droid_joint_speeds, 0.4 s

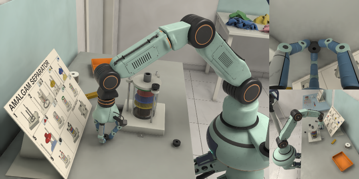R joints -20 31 78 -4 61 8, 527 192 19, 0 0 -100, 97 23 0, 23, tips 0 -19 147, 16 10 146, -19 11 146. Torso joints 155. Base. Camera 494 969 685, -7 -86 -51, -100 4 7

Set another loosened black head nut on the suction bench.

[0.00, -0.01, 0.00, 0.00, 0.00, 0.00, 0.78, 0.003, -0.027, 0.006, 0.031, 0.015, 0.008, -0.036, 0.022, 0.012, 0.000, 0.000, 0.000, 0.000]
